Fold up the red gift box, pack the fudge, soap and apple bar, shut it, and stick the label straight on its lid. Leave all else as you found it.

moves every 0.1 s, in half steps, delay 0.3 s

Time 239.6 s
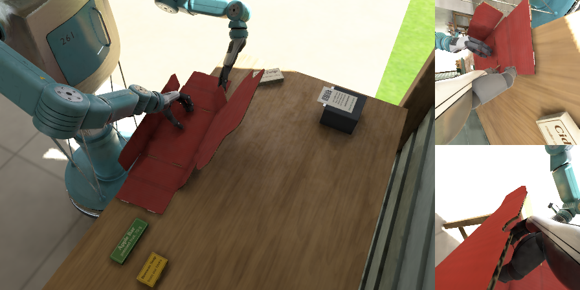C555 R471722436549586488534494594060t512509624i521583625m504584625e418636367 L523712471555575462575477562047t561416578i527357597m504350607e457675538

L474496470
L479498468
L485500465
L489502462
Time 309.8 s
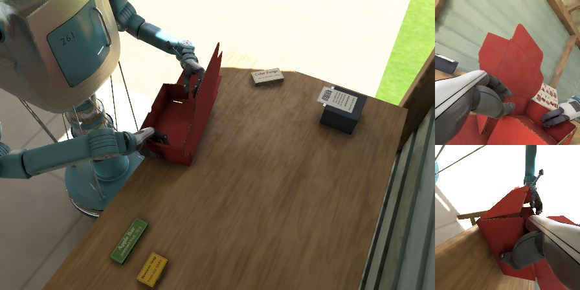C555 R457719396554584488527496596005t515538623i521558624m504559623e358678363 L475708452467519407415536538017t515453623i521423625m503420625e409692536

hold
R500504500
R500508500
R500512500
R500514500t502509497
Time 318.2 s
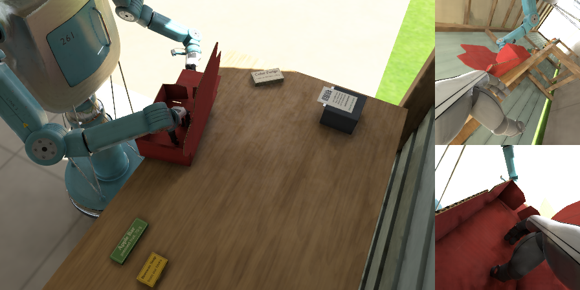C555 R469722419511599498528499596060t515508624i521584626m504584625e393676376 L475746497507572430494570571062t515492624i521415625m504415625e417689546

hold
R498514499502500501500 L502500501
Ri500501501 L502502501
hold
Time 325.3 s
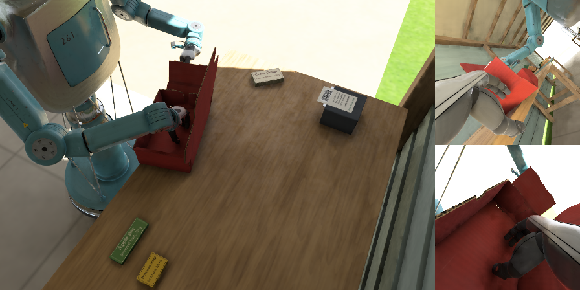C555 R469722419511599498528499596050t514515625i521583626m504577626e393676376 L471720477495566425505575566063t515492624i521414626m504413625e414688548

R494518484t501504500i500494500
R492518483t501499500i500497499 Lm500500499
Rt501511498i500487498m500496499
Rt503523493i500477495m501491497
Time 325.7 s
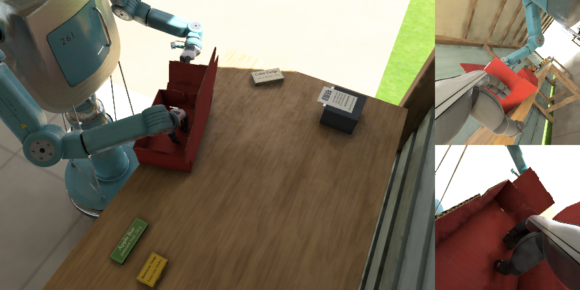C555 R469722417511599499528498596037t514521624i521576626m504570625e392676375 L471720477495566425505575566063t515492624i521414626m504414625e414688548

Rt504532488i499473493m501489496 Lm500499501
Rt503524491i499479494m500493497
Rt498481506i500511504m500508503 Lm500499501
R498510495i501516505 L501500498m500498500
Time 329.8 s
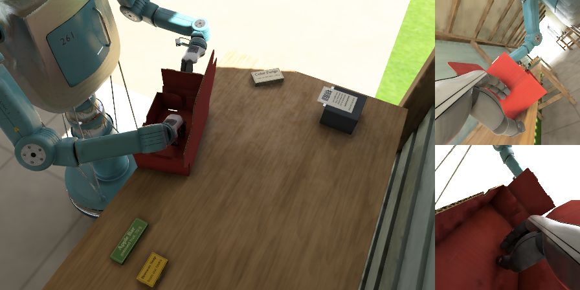C555 R468721413514598514527483595013t515530624i521558625m504558626e388677373 L473713465489574434513567573062t515492624i521415625m504414626e423688545

Rt500507500i500496500 Lm500500499
Rt500508500i500497500 L502500492
Rt500509499 L502494481500502500500i501500500
Rt501509499 L501488474
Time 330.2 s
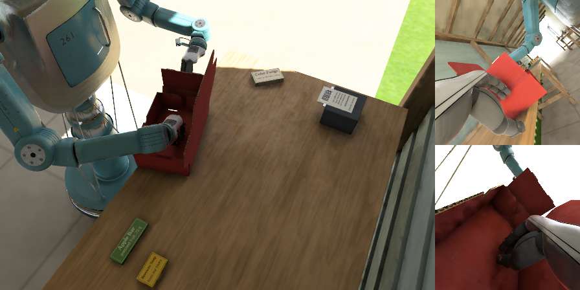C555 R468721413514598514527483595006t515531625i521553626m504552626e388677373 L473713465489574434513567573062t515492624i521415625m504414626e423688545

Rt501509498i500497499m500498499 L503484475499504502500i500499500
Rt503518494i499490496m500495497 L504482478497504501500
Rt504526488i498484492m500492495 L503482479496506500500
Rt506536479i497477486m501488493 L503480479495504502500i499497500
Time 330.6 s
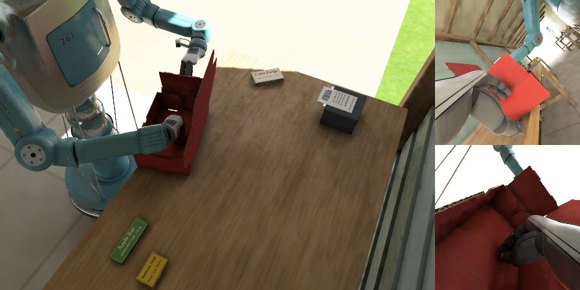C555 R468722413514598514527482595000t514538625i521551626m504551626e388677373 L473711461488574434514567573061t515492624i522417625m504415625e424689544

Rt507534481i497478487m501489494 L500480480492502503500
L497482479490502502500i500497500
L496484474490500502500i500497500
L497488472493500501500
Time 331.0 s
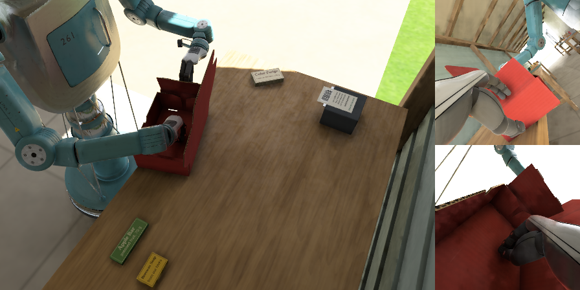C555 R468723413514598515527482594000t512545622i521546624m503549624e388678373 L474707457485572432516570570062t515492624i521416625m504415625e427689541

L495494472
L495500473
L494500471504500500500
L494500475507500499500
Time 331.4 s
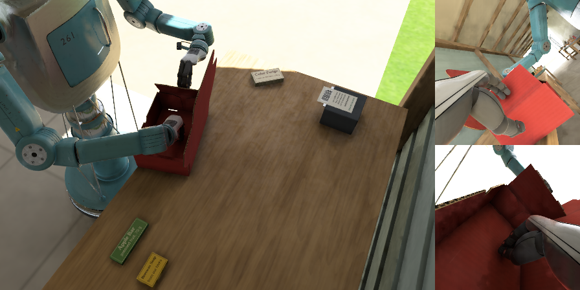C555 R468723414514598515527481594000t513546622i521545623m506550625e388678373 L473703451484567428515574565063t515492624i521414625m504415625e427690537

L498500486m500500501
Li500501500
Lm500499501
Li500502500
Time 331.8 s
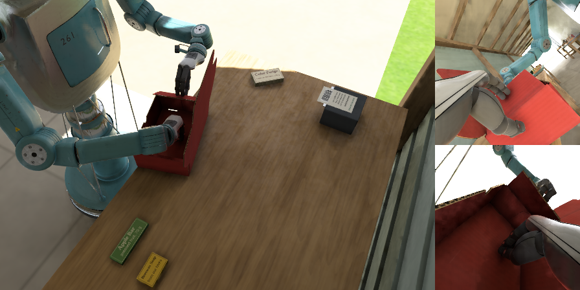C555 R468723414514598515527481594000t513546622i521545623m506550625e388678373 L472703446484569430516572567063t515492624i521413625m504415624e428691535

L500504496504500500500t500499500i501500500m500500501
L498506490514500498500t500493500i500504500m500502500
L496506485522500495500t501485499i500508500m500505499
L497506483525500494500t501478498i499514499m500507499
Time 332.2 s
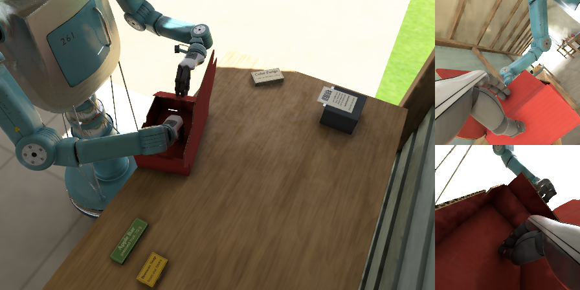C555 R468723414514598515527481594000t513546622i521545623m506550625e388678373 L472703446484569430516572568062t515492624i521414625m504416625e428691535

L496508485525500494500t500504500i500499500m500499500
L496510485524500496500t499510500m500496501
L497510483524500496500t499513500i501493500m500494501
L498510486525500494500m500496501
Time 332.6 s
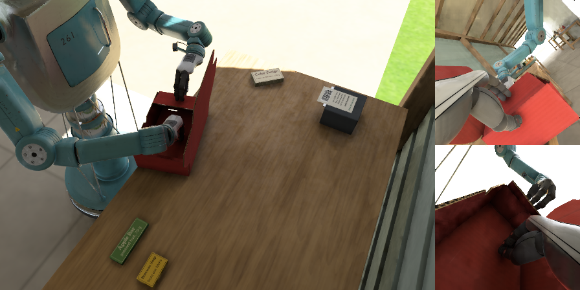C555 R468723414514598515527481594000t513546622i521545623m506550625e388678373 L471704443487580442518560578043t516480624i521422625m504421624e431690535

L498510490525500494500t500502500i500499500
L499512493524500496500t500499500
L502516496524500496500i500501500
L504522502524500496500
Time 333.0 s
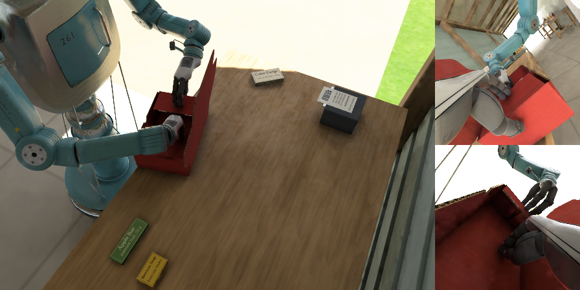C555 R468723414514598515527481594000t513546622i521545623m506550625e388678373 L470707441490590457520544588061t515492624i521416625m504415625e436688534

L503520503520500496500m500501500
L501512503
L502506501503500499500m500502500
hold
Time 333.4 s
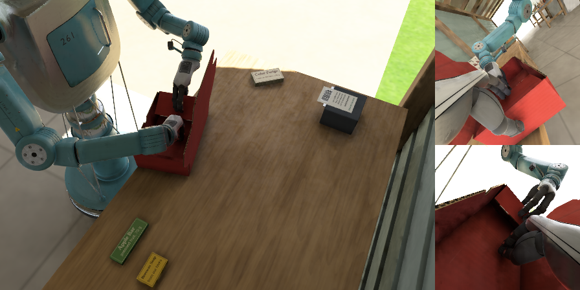C555 R468723414514598515527481594000t513546622i521545623m506550625e388678373 L471710441494596473521527594060t515490624i521416625m504414625e440687532

Lm500503500
Li499501500
L500504500503500499500t500494500m500501500
L500506500507500499500t500489500m500499500
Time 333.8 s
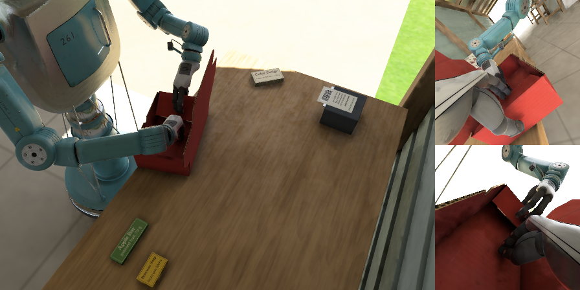C555 R468723414514598515527481594000t513546622i521545623m506550625e388678373 L471711442494597476521525594060t515490624i521416625m504415625e441687531

L502510501510500498500t500487500m500499500
L502512501510500498500t500497500i500504500m500502500
L502512501510500498500t501500500i500505500m500503500
L500510500510500498500t500499500i500508500m500506500
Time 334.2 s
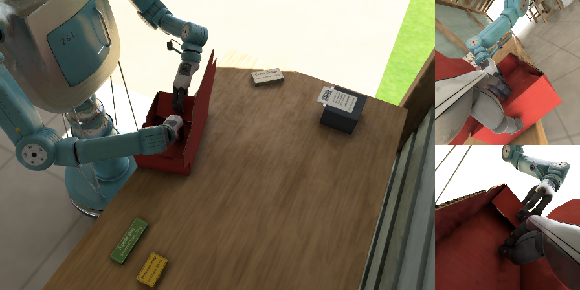C555 R468723414514598515527481594000t513546622i521545623m506550625e388678373 L471712442495598479522522595053t515484624i521416625m504415625e442687531

L500510500512500499500
L500510500512500499500t500497500m500504500
L500510500508500497500t500496500i500505500m500504500
L499506502i500505500
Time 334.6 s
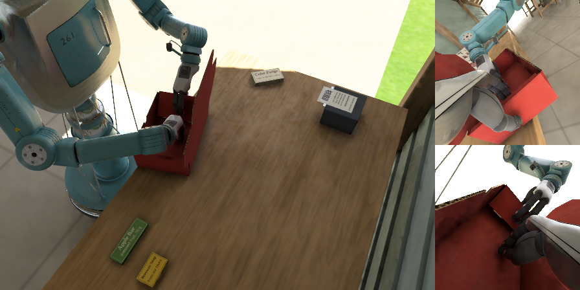C555 R468723414514598515527481594000t513546622i521545623m506550625e388678373 L471714442497599486522514597046t515481624i521421625m504419625e443686530

Lt500496500m500503500
Lt500496499i500505499m500503499
Lt501495499m500503499
Li500506499m500503499
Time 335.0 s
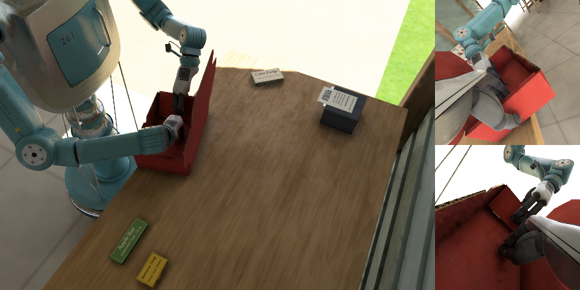C555 R468723414514598515527481594000t513546622i521545623m506550625e388678373 L471715443498600491522510597039t515478624i521425625m504423625e444686529

Lt501494499
L502502501502500501500t501493499i500506500m500502500
L501504503504500500500t501492498i500506499m500502500
L501504503505500498500t501491498i500507499m500503500
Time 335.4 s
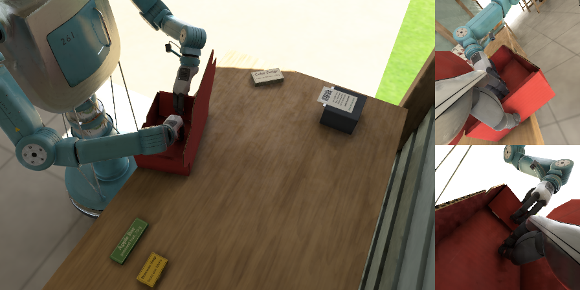C555 R468723414514598515527481594000t513546622i521545623m506550625e388678373 L471715443498600491522510597036t515476624i521426625m504425625e444686529

L503504503504500500500t501491498i500508498m500504499
L503504503504500500500t501491499i500508499
L501506503t501491498i500508498m500504499
L501506503503500499500t500491498i500508499m500503500
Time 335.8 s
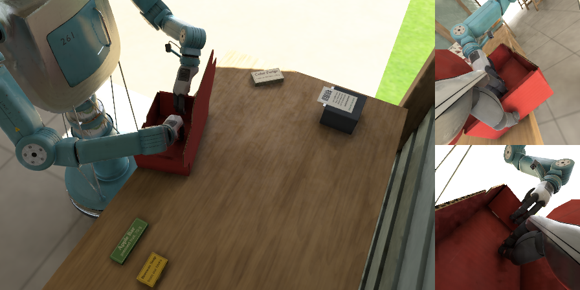C555 R468723414514598515527481594000t513546622i521545623m506550625e388678373 L471716444499600494522506597029t515473623i521429625m504428625e444686529

L500506504504500500500t500490497i500509498m500504500
L501506503t501490497i500509498
L501506503t501490498i500510498m500504500
L503508503t501489497m500504499
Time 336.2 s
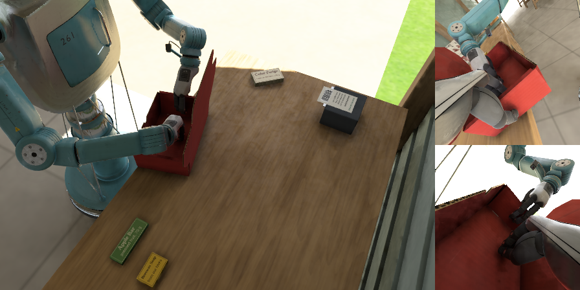C555 R468723414514598515527481594000t513546622i521545623m506550625e388678373 L471717445499600496522504598020t516468622i521434624m504432624e445686529

L501508503503502499500t501488497i499512497m500505499
L501508503t501486496i499514496m500506498
Lt501485495
Lt502484494i500515495m500506498
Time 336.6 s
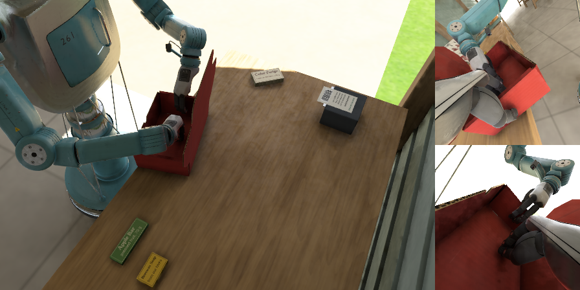C555 R468723414514598515527481594000t513546622i521545623m506550625e388678373 L471717445499600497522503597018t516466622i521434625m504433624e445685529

hold
Lt502482494i499516495m500507498
hold
Lt502481493i499517495
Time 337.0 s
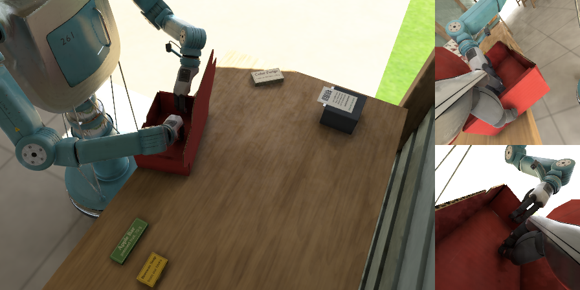C555 R468723414514598516527481594000t513546622i521545623m506550625e388678373 L471717445499600498523503597017t516466622i521434625m504434624e445685529

Lt502480492i500517494m500507497
hold
Lt502478491i499518493m501508497
hold
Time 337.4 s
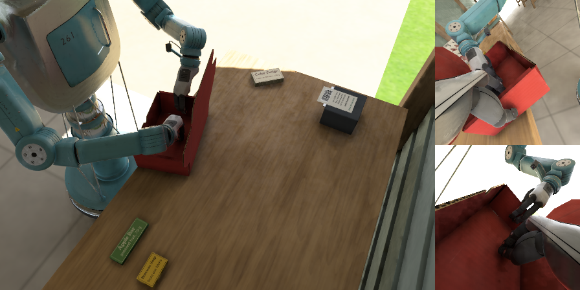C555 R468723414514598515527481594000t513546622i521545623m506550625e388678373 L471717445499600498523503597016t515466623i521435625m504434624e445685529

Lt502476490i499519493m500508497
hold
hold
hold
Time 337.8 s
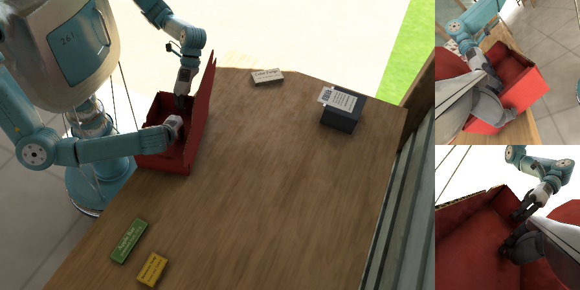C555 R468723414514598515527481594000t513546622i521545623m506550625e388678373 L471717445499600498523502597012t515464622i520438624m505437623e445685529

Lt503479492i500513496m500504500
R498502499
R496480498497500501500
R497454497i497481489
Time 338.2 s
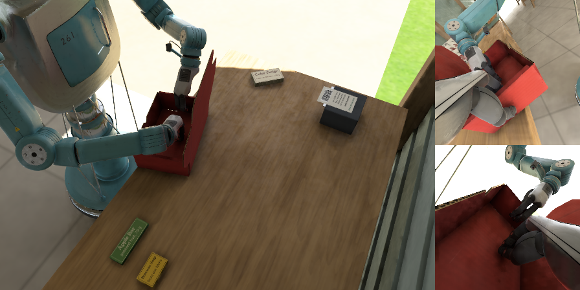C555 R468723414514598515527481594000t513546622i521545623m506550625e388678373 L471717446500600498523502597004t515461621i520442623m504441622e445685529

R500440496496500500500m499487492 Lt502478490i499517493m501507497
R500442496493500501500
R500442496493500501500
R501442494493504501500t507529483
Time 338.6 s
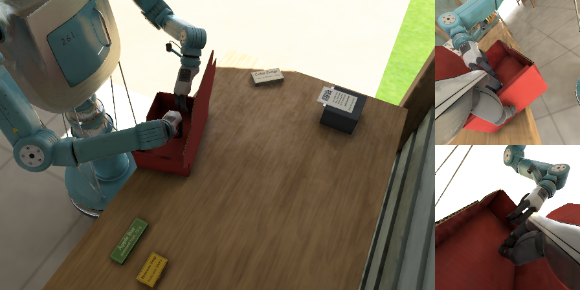C555 R467716413514598514527483595000t513547622i521546624m506550626e387677372 L472717446500600498523502597004t516460622i521442624m504441623e445685529

R500444491491510505500
R499446488489514506500
R500446487486518507500
R500454487487518505500
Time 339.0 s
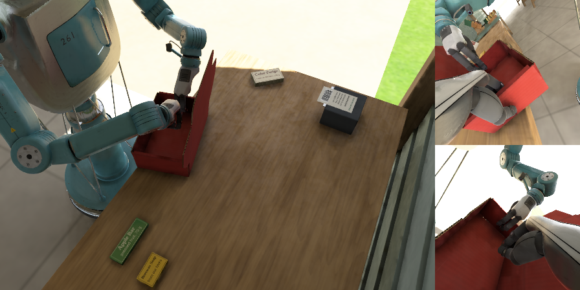C555 R467703412514599507530489595000t513547622i521546624m505550625e389673368 L472717445500600498523502597004t516460622i522442624m505441623e445685529

R502476492492510503500
R502494496
Lt502478490i498516493m500508496
hold
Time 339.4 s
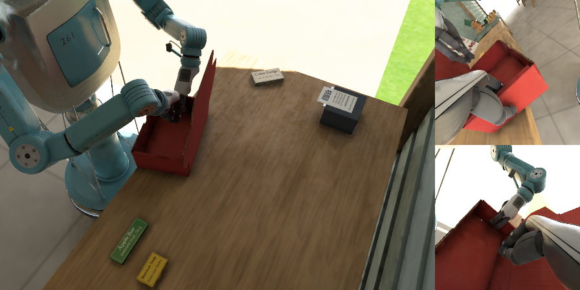C555 R467693409510599496541499591000t513547622i521546624m505550625e392669365 L472717445500600498523502597004t516461622i522442624m505441623e445685529

L503506499
R503500497501502503500 L516506494500504500500
R505500494501504503500 L529506489500506500500
R508498493501504503500 L533504486500508500500
R508498493503506503500 L532504488500508500500
